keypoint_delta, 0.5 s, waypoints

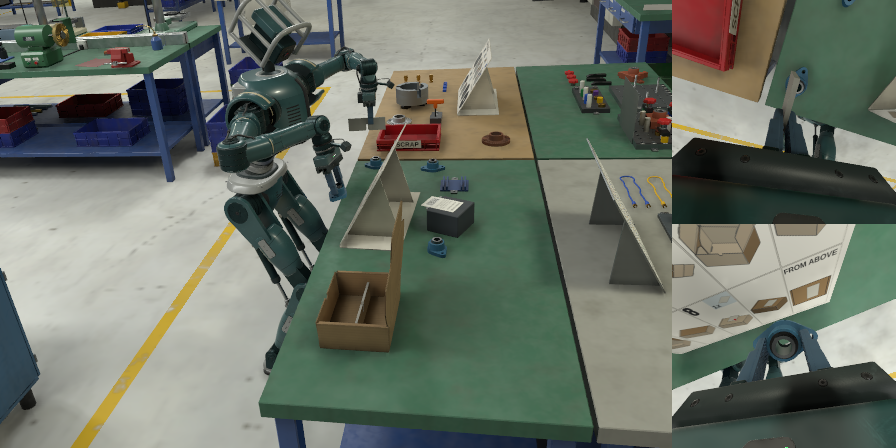R -64 834 1860, 22 97 -10, -37 -2 -93, 45. L 71 804 2405, 0 100 0, -8 0 -100, 5. Base. Camera 986, -4 46 89, 100 8 0

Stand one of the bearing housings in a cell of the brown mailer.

R492499471497500491503500510 L500500500500500505499500496 B500500500
